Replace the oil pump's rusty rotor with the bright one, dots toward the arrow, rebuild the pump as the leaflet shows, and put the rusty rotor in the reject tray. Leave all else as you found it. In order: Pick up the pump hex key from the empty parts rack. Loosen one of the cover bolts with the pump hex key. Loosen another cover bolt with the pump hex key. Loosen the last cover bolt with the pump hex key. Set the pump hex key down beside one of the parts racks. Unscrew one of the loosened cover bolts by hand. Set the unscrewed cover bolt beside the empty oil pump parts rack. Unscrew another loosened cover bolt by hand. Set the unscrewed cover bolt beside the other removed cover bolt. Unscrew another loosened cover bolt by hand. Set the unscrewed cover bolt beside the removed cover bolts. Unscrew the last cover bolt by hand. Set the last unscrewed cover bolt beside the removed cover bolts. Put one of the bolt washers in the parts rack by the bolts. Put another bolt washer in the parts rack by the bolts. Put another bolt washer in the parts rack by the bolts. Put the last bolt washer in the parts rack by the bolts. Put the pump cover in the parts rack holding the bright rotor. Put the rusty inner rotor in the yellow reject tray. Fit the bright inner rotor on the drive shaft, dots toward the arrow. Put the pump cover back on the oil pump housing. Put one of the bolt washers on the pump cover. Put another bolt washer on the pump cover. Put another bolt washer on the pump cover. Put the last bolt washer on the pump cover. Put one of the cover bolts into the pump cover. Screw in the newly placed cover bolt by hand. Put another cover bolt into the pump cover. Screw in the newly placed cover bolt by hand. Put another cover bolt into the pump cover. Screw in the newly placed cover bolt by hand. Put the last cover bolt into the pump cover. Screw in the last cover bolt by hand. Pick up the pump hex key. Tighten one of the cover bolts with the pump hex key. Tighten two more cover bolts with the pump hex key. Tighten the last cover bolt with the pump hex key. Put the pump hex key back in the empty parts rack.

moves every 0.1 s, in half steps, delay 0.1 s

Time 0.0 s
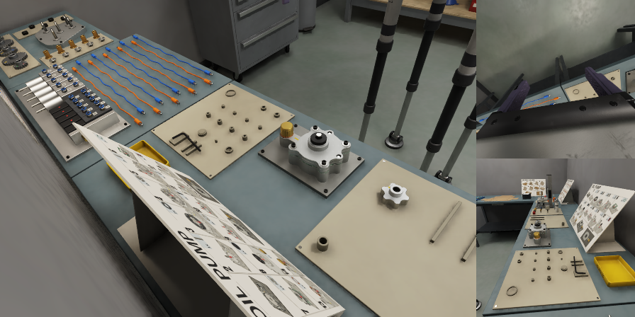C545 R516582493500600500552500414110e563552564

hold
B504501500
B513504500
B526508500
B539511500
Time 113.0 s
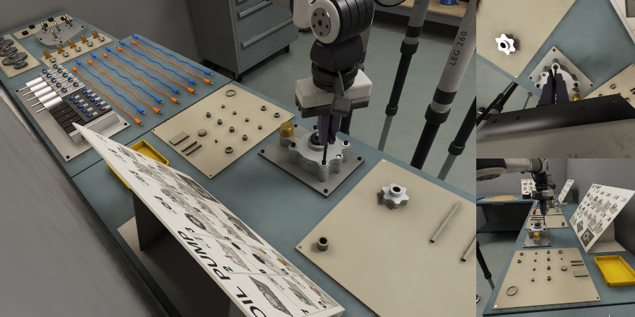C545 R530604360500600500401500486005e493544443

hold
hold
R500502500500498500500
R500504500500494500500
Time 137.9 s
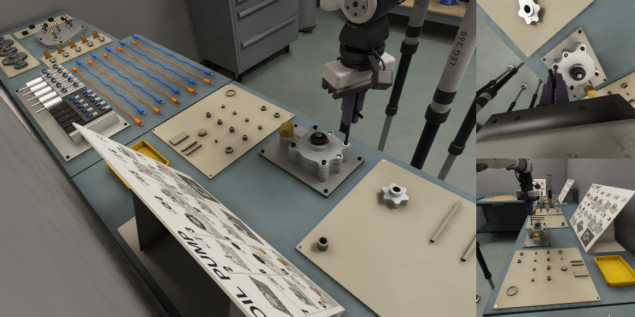C545 R544604373500600499405500467005e493540449

hold
hold
R500504500500496500500
R500504500500492500500
R500504500500492500500
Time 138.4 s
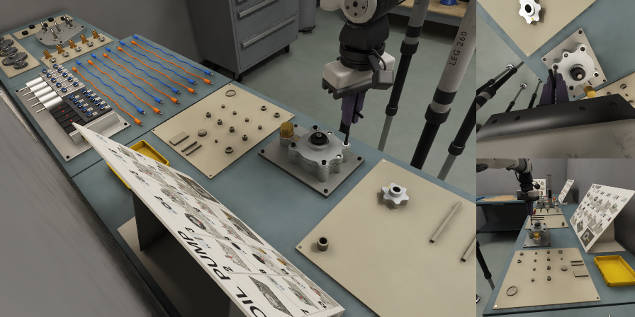C545 R544604373500600499406500465005e493540449

R500504500500494500500
hold
hold
hold
R500506498502498500500
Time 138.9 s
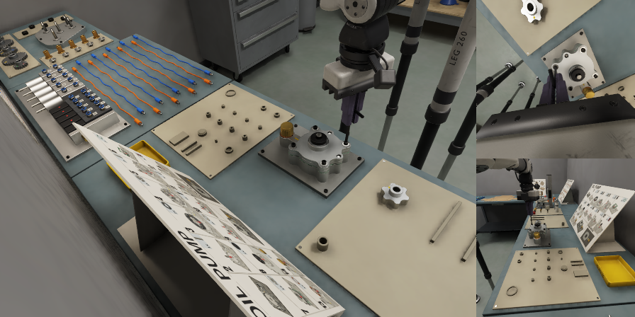C545 R544604373500600499407500462005e493541449

R500506500502496500500
R500504500500492500500
R500504500500492500500
R500504500500494500500
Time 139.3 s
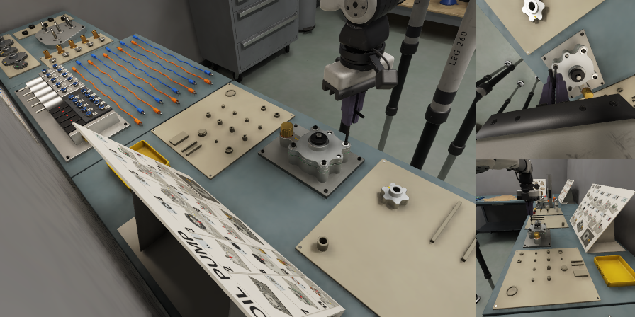C545 R544604373500600500409500459005e493541448

hold
R500506500
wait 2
R500504500500498500500
R500504500500494500500
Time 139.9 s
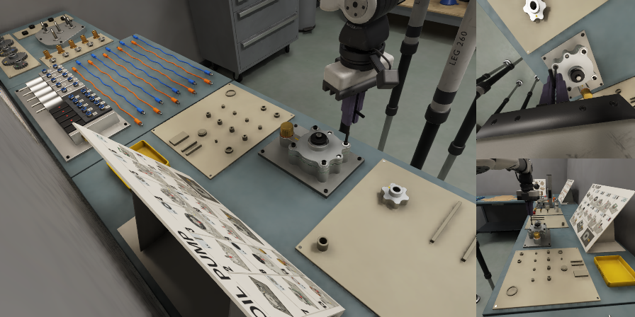C545 R544604373500600499410500457005e493541448

R500504500500490500500
R500506500500490500500
R500504500500492500500
hold
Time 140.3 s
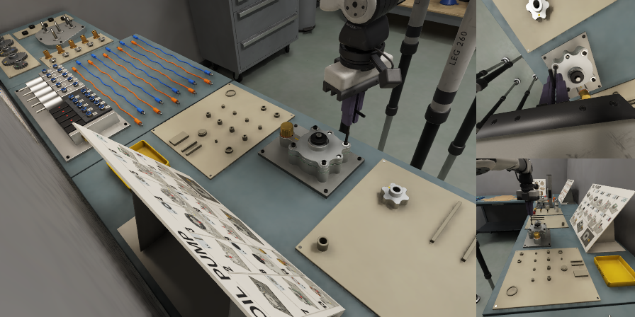C545 R544604373500600499412500452005e493541449

hold
hold
R500504500500496500500
R500506500500490500500
R500504500500486500500
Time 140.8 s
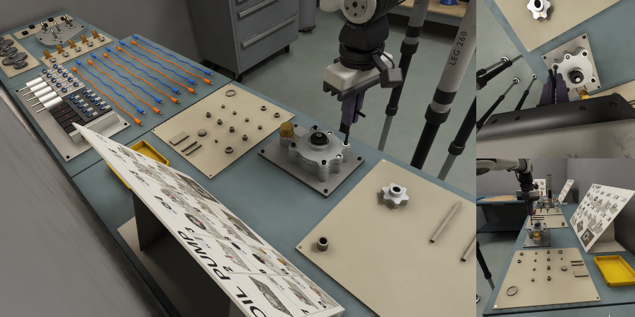C545 R544604373500600499413500451005e493542449

R500504500500486500500
R500504500500488500500
hold
hold
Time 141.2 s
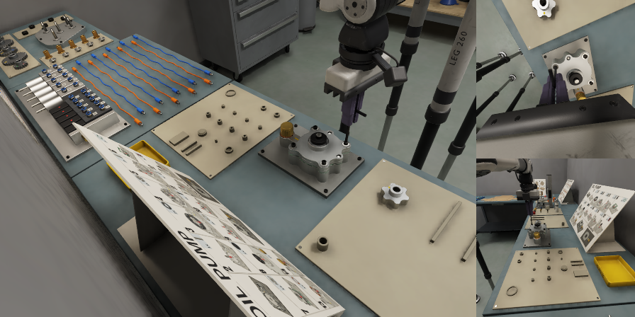C545 R544604373500600499418500443005e492542449

hold
R500506500500494500500
R500504500500484500500
R500504500500478500500
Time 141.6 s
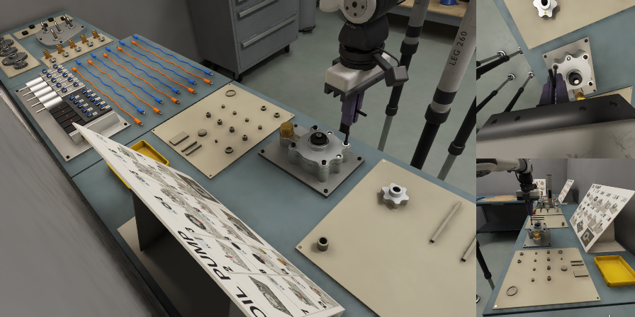C545 R544604373500600499419500441005e492543449

R500504500500476500500
R500506500500482500500
hold
R500504500
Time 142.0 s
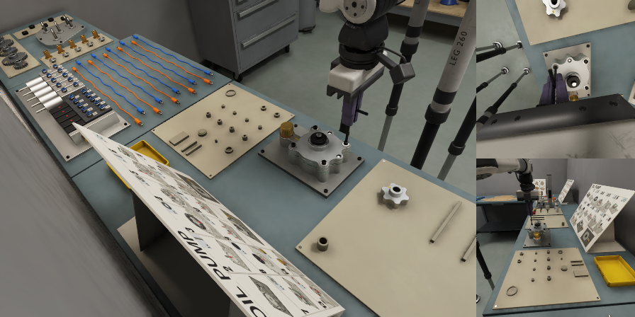C545 R544604373500600499429500430005e492544448

R500504500502498500500
hold
hold
R500504500500496500500
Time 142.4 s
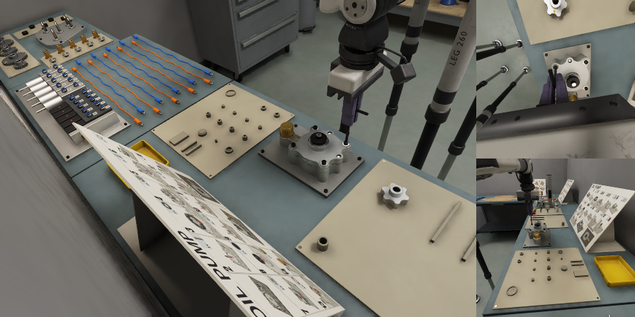C545 R544604373500600500430500429005e492544448

R500504500500484500500
R500506500500472500500
R500506500500466500500
R500504500500468500500
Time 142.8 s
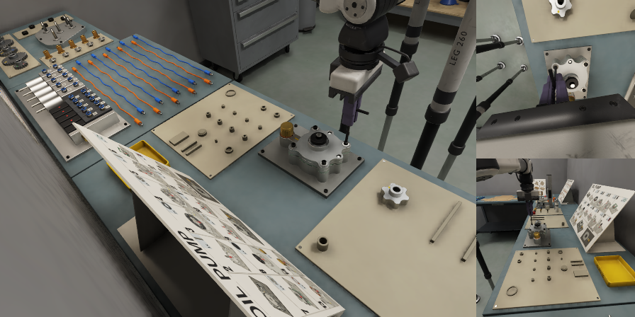C545 R544604373500600500438500422005e492545448

R500504500500480500500
R500504500500492500500
hold
hold
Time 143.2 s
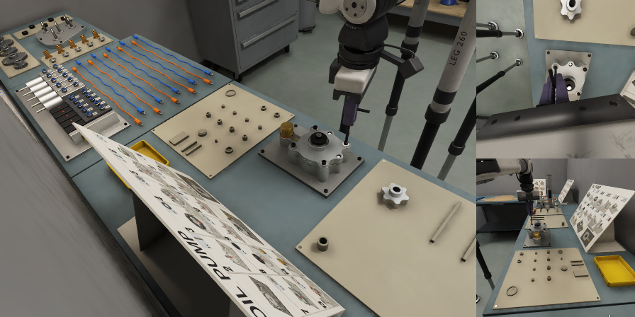C545 R544604373501600500450500413005e492546448

R500504500500492500500
R500506500500480500500
R500506500500472500500
R500504500500468500500
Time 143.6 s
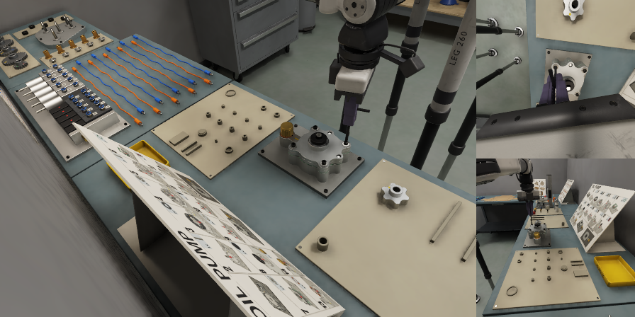C545 R544604373501600500456500410005e492547448

R500504500500468500500
R500504500500468500500
R500504500500476500500
R500504500502488500500
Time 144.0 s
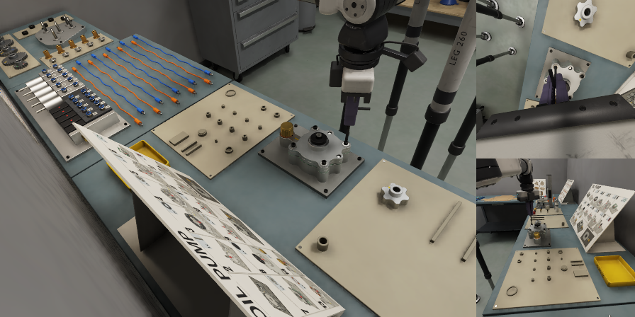C545 R544604373501600500478500402005e491548448

hold
R500504500500498500500
hold
hold
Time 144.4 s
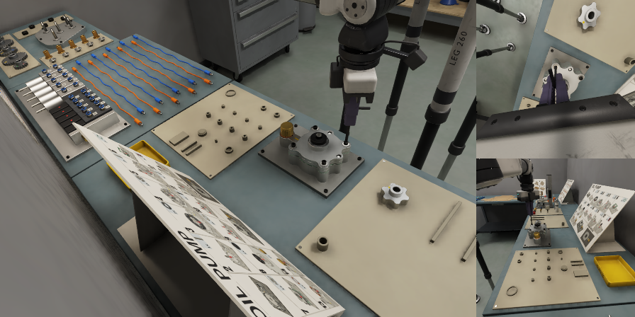C545 R544604373501600500483500401005e491549447

R500506500500494500500
R500504500500480500500
R500504500500472500500
R500504500500468500500
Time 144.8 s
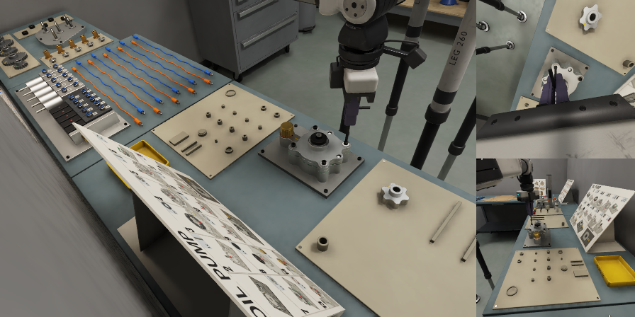C545 R544604373501600500490500401005e491549447

R500506500500468500500
R500504500500468500500
R500504500500476500500
hold
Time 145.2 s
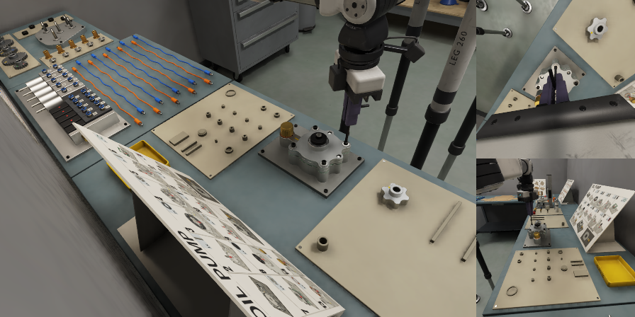C545 R544604373501600500513500401005e491551447

hold
R500504500500498500500
hold
hold
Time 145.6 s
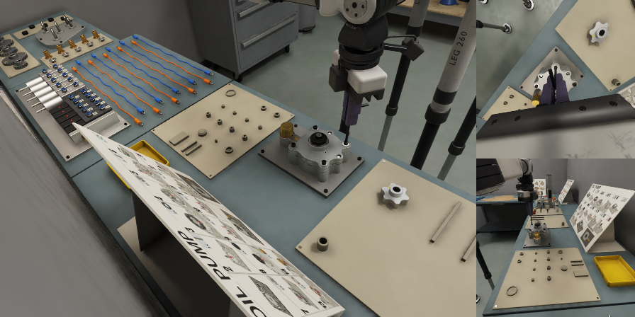C545 R544604373500600500518500402005e491551447

R500506502500492500500
R500506502500478500500
R500504500502466500500
R500504500502462500500
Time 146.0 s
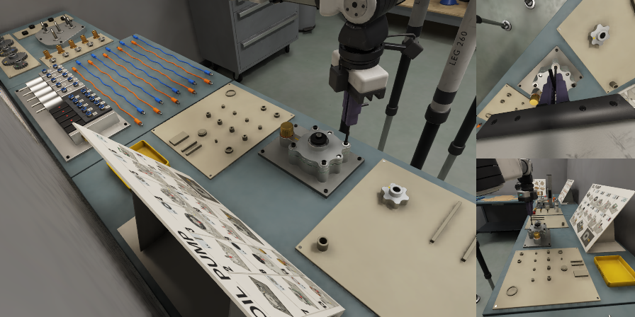C545 R544604373500600499525499403005e491552447

R500506502500462500500
R500506500500462500500
R500504500502470500500
hold
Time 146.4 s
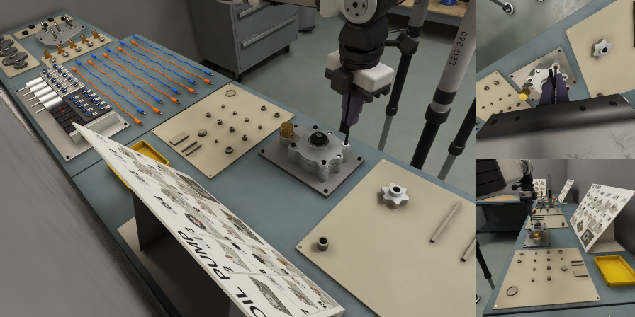C545 R544604373500600500551500414005e491554447

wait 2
R500500500
hold
R500496500
R500492500
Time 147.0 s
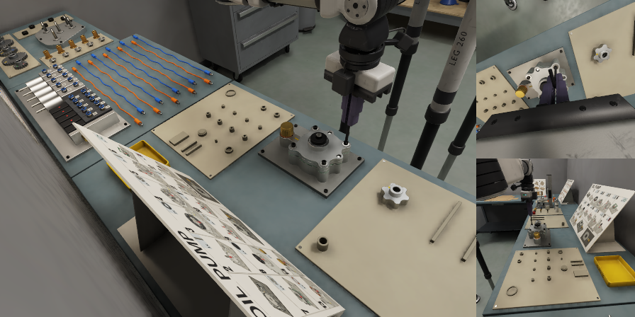C545 R544604373500600501556500417005e491554446

R500488500
R500490500
R500496500
hold
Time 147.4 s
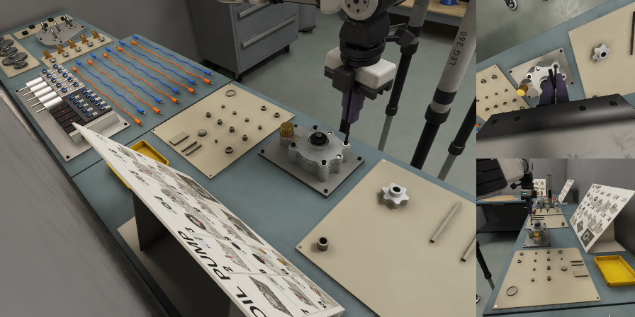C545 R544602373500600501556500417005e491553446

hold
R498500502500506500500
R496500504500514500500
R496500506500522500500
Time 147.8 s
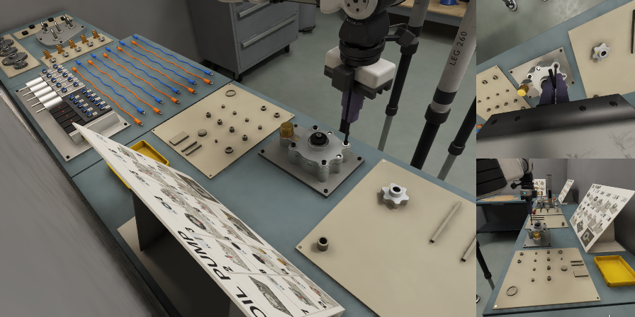C545 R543602374500600501554500416005e491553446

R494500506500530500500
R492500508500534500500
R490498508500534500500
R490498508500536500500
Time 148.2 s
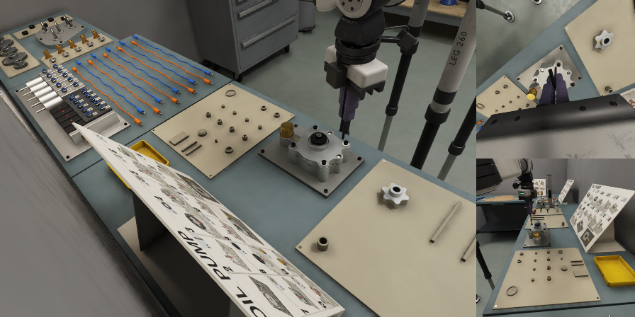C545 R542602375500600501533500406005e491551449

R492500508500536500500
R492500508500534500500
R494498508500534500500
R494498508500536500500
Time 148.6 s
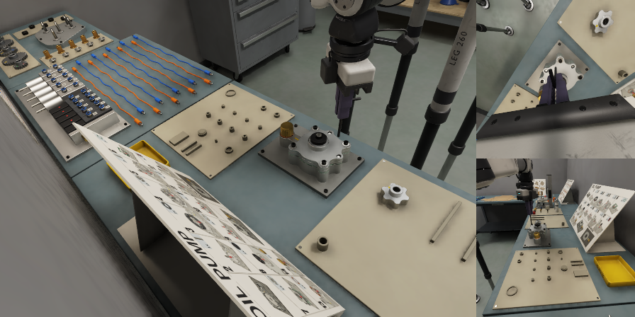C545 R540602377500600500507500400005e491549452

R492500508500536500500
R492502508500536500500
R492500508500536500500
R492500508500534500500
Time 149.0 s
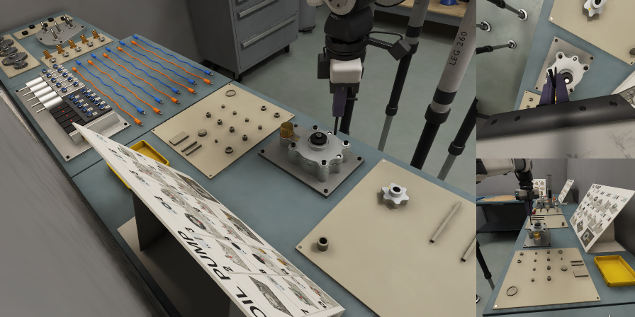C545 R539602379501600500480501402005e491547456

R492500508500534500500
R494498508500536502500
R494498508500536502500
R492498508500534500500
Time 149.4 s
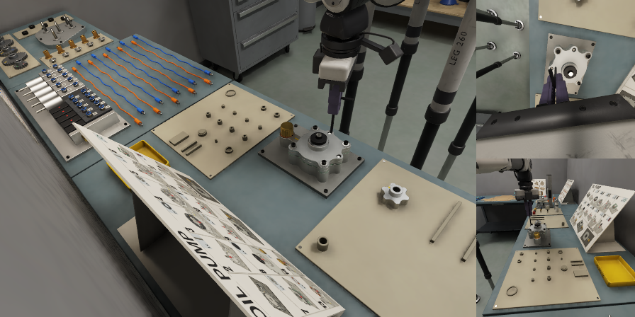C545 R537601381500600500454500411005e492545459

R492500508500534500500
R492500506500536500500
R494498506500536500500
R492498508500534500500
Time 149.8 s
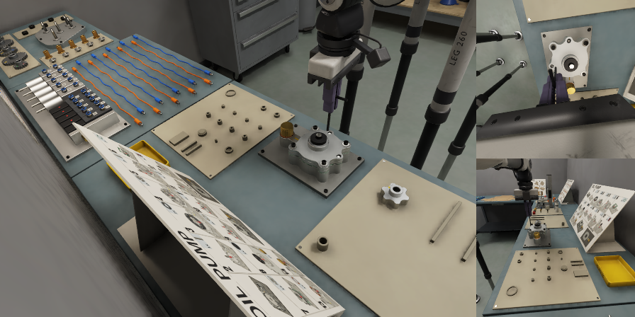C545 R536601382500600500432500427005e493542462

R490500508500534500500
R492500508500536500500
R494500506500536500500
R492500508500534500500
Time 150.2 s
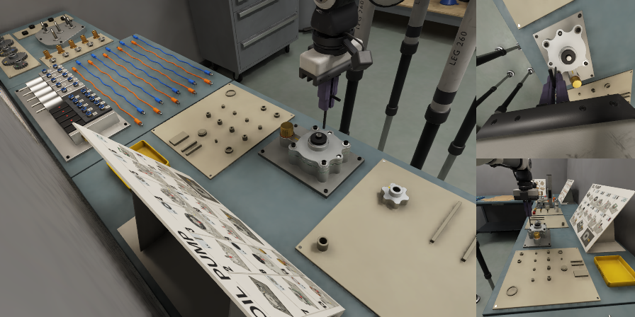C545 R534601384500600500415500447005e494540465

R490500508500534500500
R492500508500536500500e505494514
R494500508500536500500
R492502508500536500500
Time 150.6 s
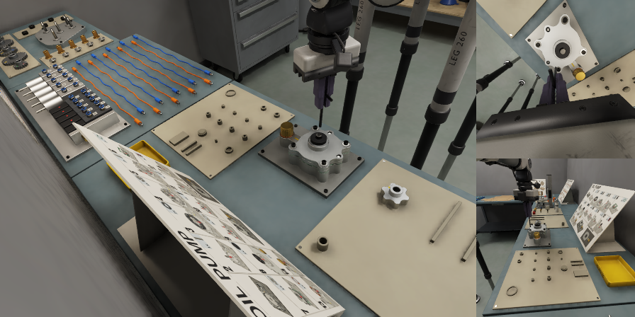C545 R532601386500600500404500472005e495538468

R490504508500534500500
R490504508500532500500
R494506508500528502500
R496506506500522502500
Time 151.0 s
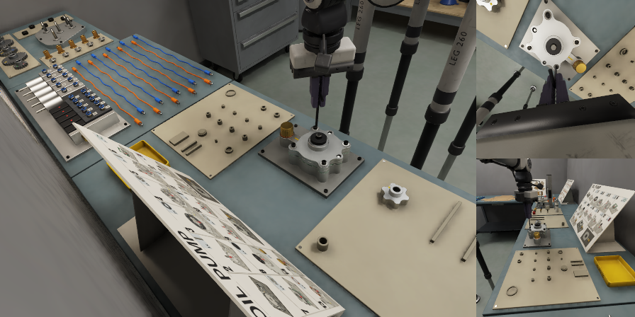C545 R530602388500600500400500497005e497536471

R494504504500514500500
R494500502500508498500
hold
R500500500
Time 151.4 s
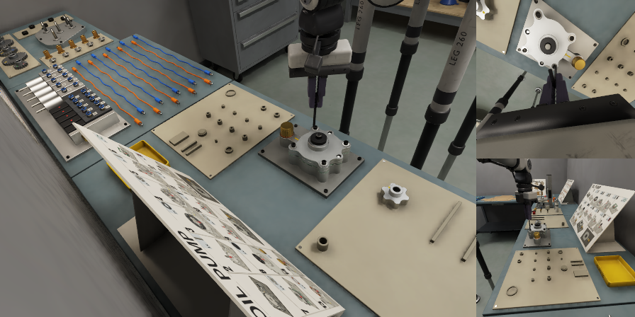C545 R529603388500600500400500507005e497535472

hold
hold
R504500500
R508498500
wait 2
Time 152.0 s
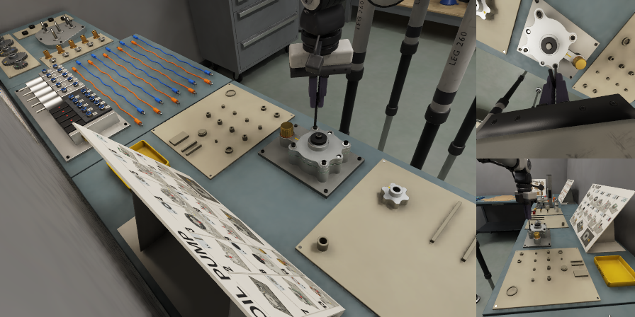C545 R530603388500600500400500506005e497535472

hold
hold
hold
hold
hold
hold
hold
hold
R500498500
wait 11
R500502500
hold
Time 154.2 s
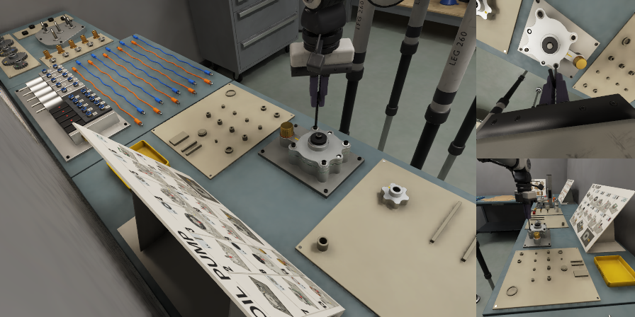C545 R530602388500600500400500506005e497535472

R500502500
R500502500
R500504500
hold
